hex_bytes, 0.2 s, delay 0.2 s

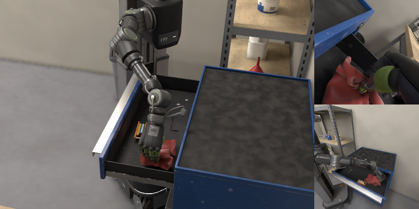R 20 1080 1179, 0 100 1, -23 1 -97, 0, tips 15 41 114, 23 56 111, 8 56 117, -11 51 111, -28 52 98. Camera 1976, 1 58 81, 100 -2 0

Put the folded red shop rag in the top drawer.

7FD82087E800800800FFF800800800800800800800800800800800800800800800
